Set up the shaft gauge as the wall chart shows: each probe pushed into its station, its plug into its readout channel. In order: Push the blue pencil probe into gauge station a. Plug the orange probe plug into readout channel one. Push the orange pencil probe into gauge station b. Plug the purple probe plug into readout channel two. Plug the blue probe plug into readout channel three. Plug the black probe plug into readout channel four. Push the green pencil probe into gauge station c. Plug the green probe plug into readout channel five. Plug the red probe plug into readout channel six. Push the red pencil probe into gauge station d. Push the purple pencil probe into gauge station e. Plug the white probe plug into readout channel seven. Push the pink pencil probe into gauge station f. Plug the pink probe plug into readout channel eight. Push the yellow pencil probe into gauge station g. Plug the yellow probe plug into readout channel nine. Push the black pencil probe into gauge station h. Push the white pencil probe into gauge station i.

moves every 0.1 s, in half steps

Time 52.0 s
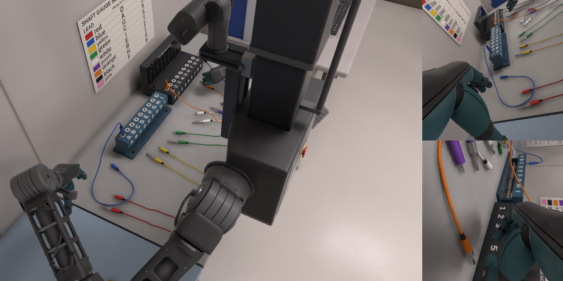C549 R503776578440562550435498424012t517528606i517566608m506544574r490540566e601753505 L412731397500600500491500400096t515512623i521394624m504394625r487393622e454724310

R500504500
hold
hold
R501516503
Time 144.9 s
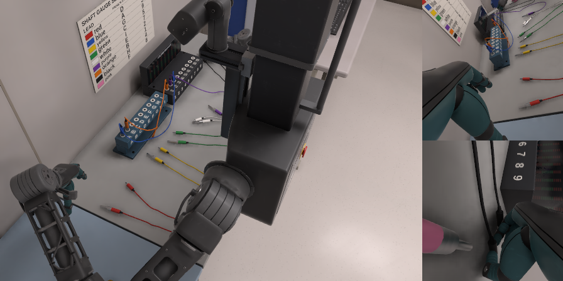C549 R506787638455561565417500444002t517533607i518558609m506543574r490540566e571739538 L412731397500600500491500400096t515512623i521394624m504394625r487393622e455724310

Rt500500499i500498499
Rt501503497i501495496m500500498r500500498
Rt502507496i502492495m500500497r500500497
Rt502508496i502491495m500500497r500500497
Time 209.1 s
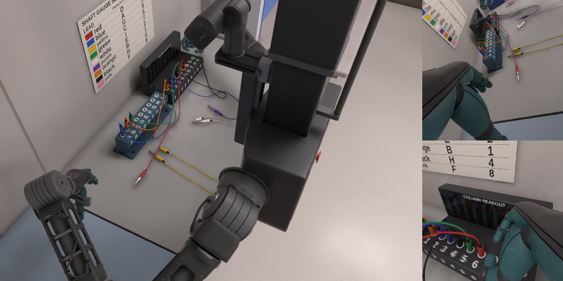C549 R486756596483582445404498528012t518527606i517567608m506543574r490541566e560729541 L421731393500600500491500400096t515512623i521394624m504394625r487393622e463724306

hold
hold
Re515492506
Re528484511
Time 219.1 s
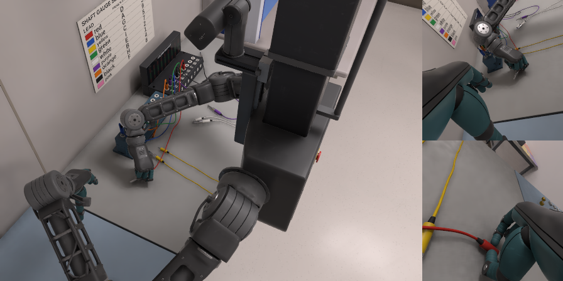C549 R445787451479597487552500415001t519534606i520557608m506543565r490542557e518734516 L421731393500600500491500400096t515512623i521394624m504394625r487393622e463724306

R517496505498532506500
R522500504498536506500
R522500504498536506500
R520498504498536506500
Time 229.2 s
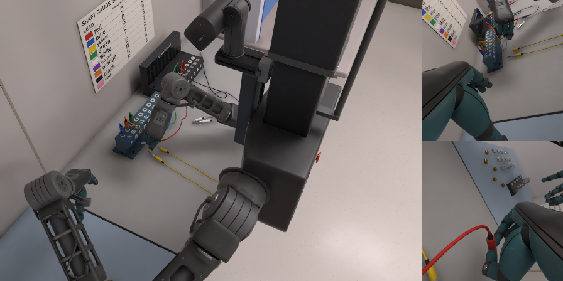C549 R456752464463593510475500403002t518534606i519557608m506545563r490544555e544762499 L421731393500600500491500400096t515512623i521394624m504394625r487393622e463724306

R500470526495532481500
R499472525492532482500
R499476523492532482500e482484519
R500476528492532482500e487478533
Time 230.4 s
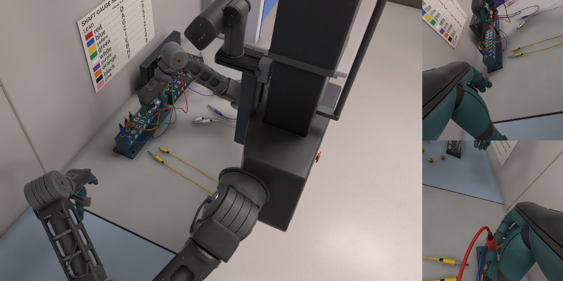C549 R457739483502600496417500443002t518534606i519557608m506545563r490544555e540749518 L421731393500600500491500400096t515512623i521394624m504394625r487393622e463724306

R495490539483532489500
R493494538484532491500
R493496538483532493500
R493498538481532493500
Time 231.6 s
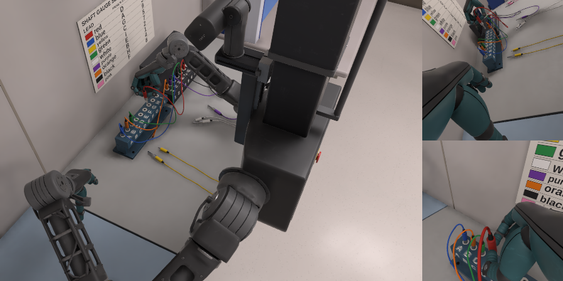C549 R447738504493588453401500514002t518534606i519557608m506545563r490544555e543753514 L421731393500600500491500400096t515512623i521394624m504394625r487393622e463724306

R469506513481534505500
R468510511483532506500
R467516506484530507500
R472532500487524506500e507524460
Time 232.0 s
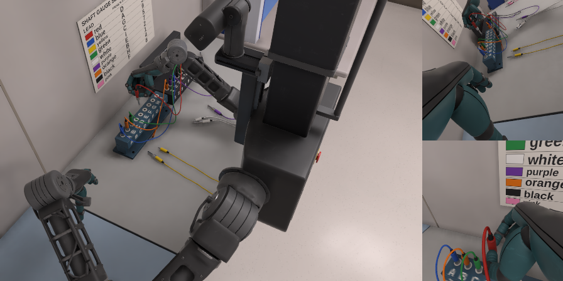C549 R439741506475579444408500540002t518534606i519557608m506545563r490544555e544757509 L421731393500600500491500400096t515512623i521394624m504394625r487393622e463724306

R478556489494512504500
R486564486
R494554487
R497534490
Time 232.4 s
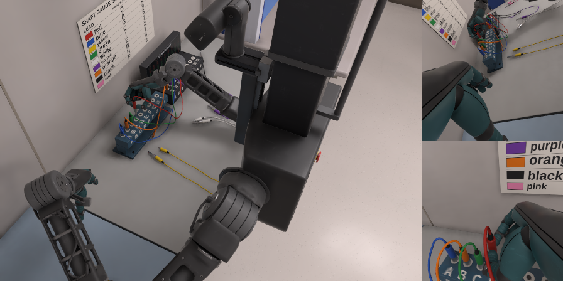C549 R436753503473578444410500543002t518534606i519557608m506545563r490544555e547761502 L421731393500600500491500400096t515512623i521394624m504394625r487393622e463724306

hold
hold
hold
hold
R499502502
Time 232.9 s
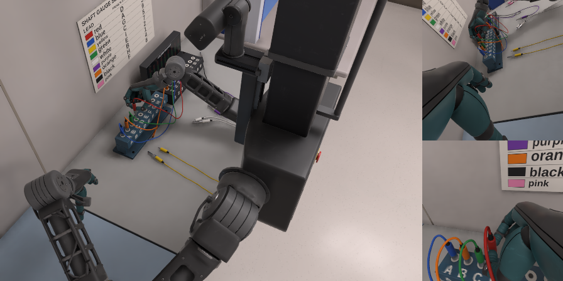C549 R436754503473578444410499543002t518534606i519557608m506545563r490544555e548762501 L421731393500600500491500400096t515512623i521394624m504394625r487393622e463724306

R499504504503500499500
R498506506505500498500
R498506506505500498500
R499506504
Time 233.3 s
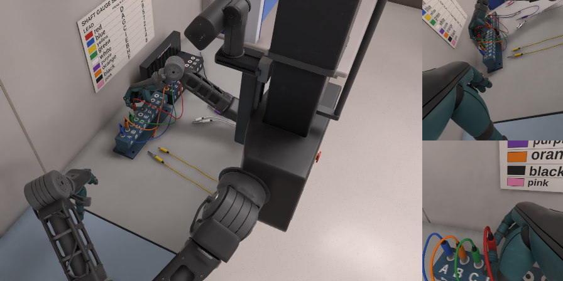C549 R435755504474580446410499543002t518534606i519557608m506545563r490544555e548761502 L421731393500600500491500400096t515512623i521394624m504394625r487393622e463724306

R500506500502500501500
R502508501
R502506501
R500506500
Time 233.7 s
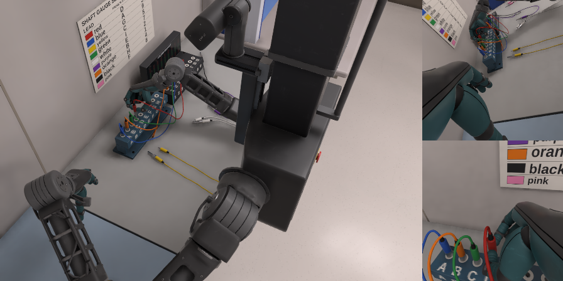C549 R436757504473580447410498543002t518534606i519557608m506545563r490544555e548762502 L421731393500600500491500400096t515512623i521394624m504394625r487393622e463724306

R498506499
R500508500
R500500500t499507497i501492496
Rt499509496i501491495
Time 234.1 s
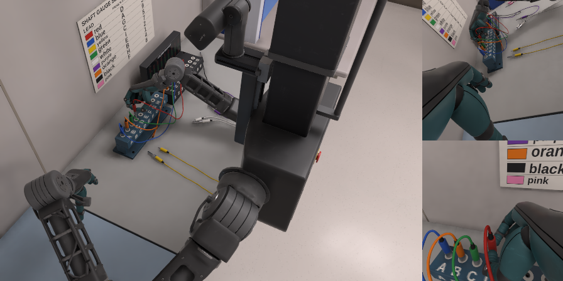C549 R435757505473580447410498543002t518534606i519557608m506545563r490544555e548762502 L421731393500600500491500400096t515512623i521394624m504394625r487393622e463724306

Rt500509496
hold
hold
hold
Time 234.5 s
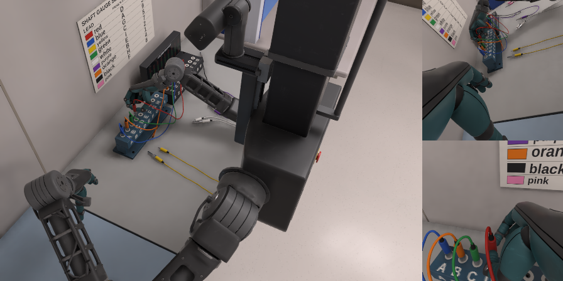C549 R435757505473580447410498543002t517534606i518557608m506545563r490544555e548762502 L421731393500600500491500400096t515512623i521394624m504394625r487393622e463724306

hold
Rt500506497i501494497
hold
R501498498
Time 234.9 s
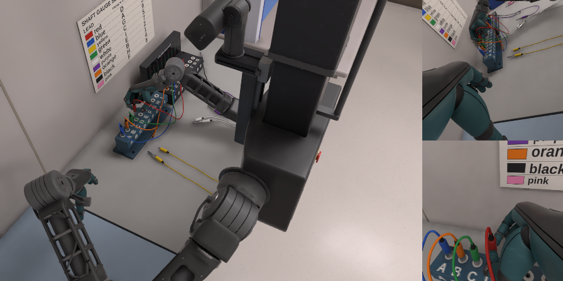C549 R435757505473580447410498543002t517534606i518557607m506545563r490544555e548762502 L421731393500600500491500400096t515512623i521394624m504394625r487393622e463724306

R501496498
R500496500499500502500
R497498501500500506500
R497502501501500507500
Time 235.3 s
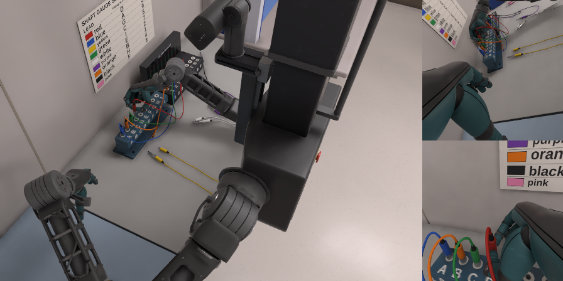C549 R435756504471579447410496543002t517534606i518557608m506545563r490544555e549762502 L421731393500600500491500400096t515512623i521394624m504394625r487393622e463724306

R500504500500500504500
R500504500
R500504500
R500508500
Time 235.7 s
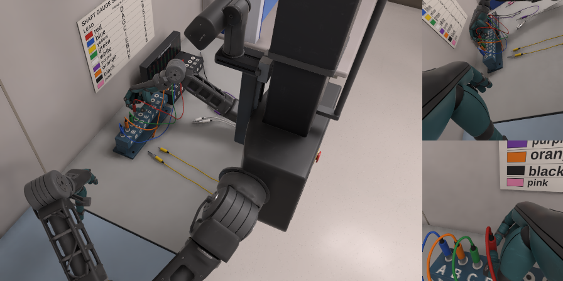C549 R435757505470579447410494543002t517534606i518557608m506545563r490544555e550762501 L421731393500600500491500400096t515512623i521394624m504394625r487393622e463724306

R500510500t501507497i501493497
R501500498t501509496i502491495
R501498498
hold
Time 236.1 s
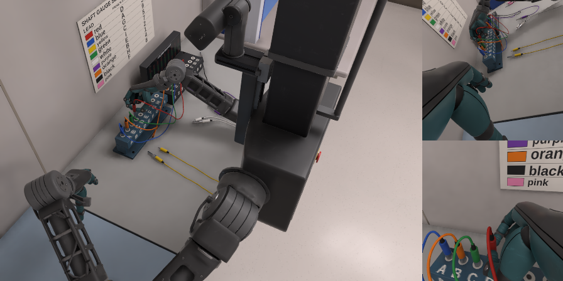C549 R435757504470579447410495543002t517534606i519557608m506545563r490544555e550762501 L421731393500600500491500400096t515512623i521394624m504394625r487393622e463724306

hold
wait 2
Rt501506497i501494497
R500498500
R502496501500500496500t501507497i501493497
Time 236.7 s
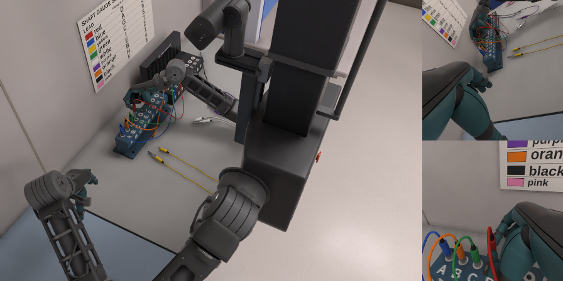C549 R435757504470579447410495543002t517534606i519557608m506545563r490544555e549762501 L421731393500600500491500400096t515512623i521394624m504394625r487393622e463724306

R504496500499500487500
R506500500500500485500
R504502501
R500504500
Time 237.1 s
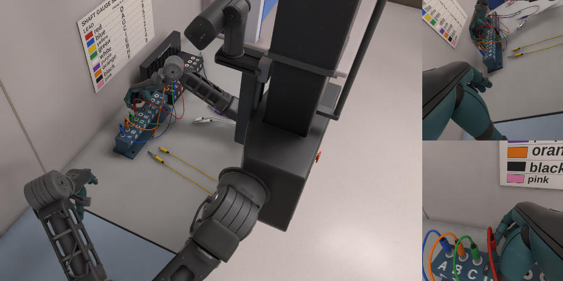C549 R436756505476581446410502543002t517534606i519557608m506545563r490544555e547761503 L420731393500600500491500400096t515512623i521394624m504394625r487393622e463724306

R500506500501500498500
R500506500
R500506500
R500508500
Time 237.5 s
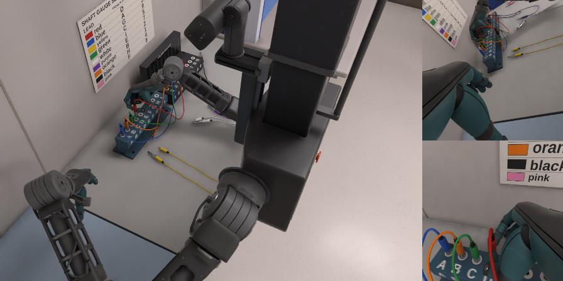C549 R436757505477581447410502543002t517534606i519557608m506545563r490544555e547761503 L420731393500600500491500400096t515512623i521394624m504394625r487393622e463724306

R501510498
R501510498
R502510501
R502510501
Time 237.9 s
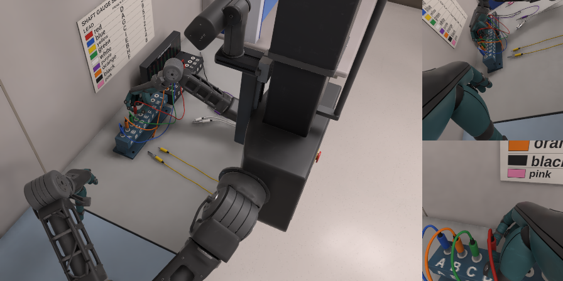C549 R436759504477581447410502543002t517534606i519557608m506545563r490544555e548761502 L420731393500600500491500400096t515512623i521394624m504394625r487393622e463724306

R502514501t501509496i500492496
R500498500t501510495i501490494
hold
Ri502490494
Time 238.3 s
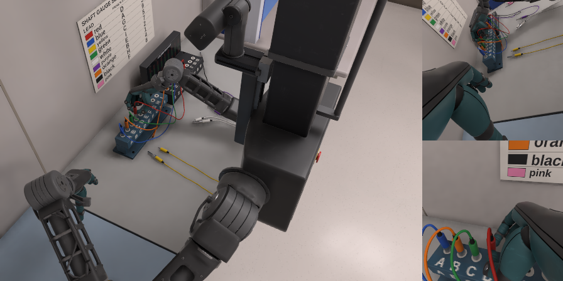C549 R436760504477581447410503543002t517534606i518557608m506545563r490544555e548761502 L421731393500600500491500400096t515512623i521394624m504394625r487393622e463724306

R502498501
hold
hold
Rt501512494i502489493
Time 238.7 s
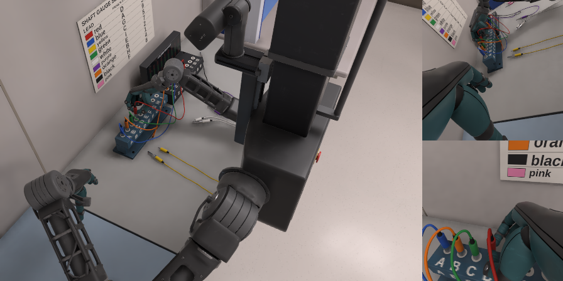C549 R436759504477581447410503543001t517534606i518557608m506545563r490544555e548761502 L421731393500600500491500400096t515512623i521394624m504394625r487393622e463724306

R500502500t502515492i503486491
R500506500t503517490i504484489
R500512500t502513493i503487492
R502516501t501511495i502489494
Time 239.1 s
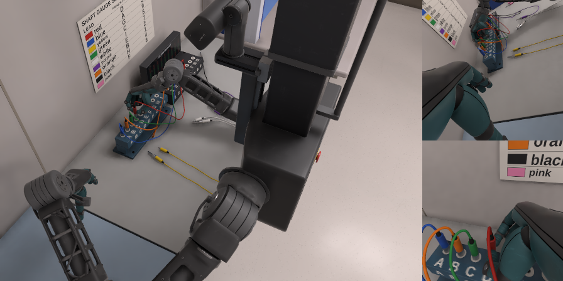C549 R436760505476581447410502543001t518534606i518557608m506545563r490544555e548762502 L420731393500600500491500400096t515512623i521394624m504394625r487393622e463724306

R503520499t501512494i503488493
R503520499t501514493i503487492
R503518499t501516492i502485491
R503520499t502517491i502484490
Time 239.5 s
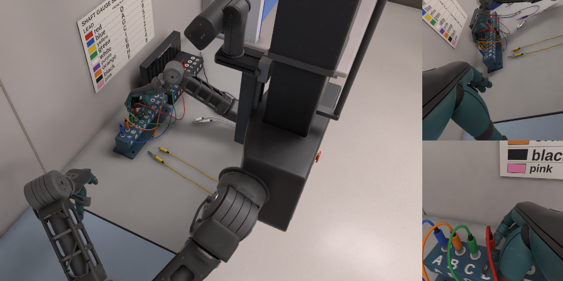C549 R436762505476581447410502543001t518534606i519557608m506545563r490544555e549762502 L420731393500600500491500400096t515512623i521394624m504394625r487393622e463724306

R503524499
R505526498
R503526497
R503524497
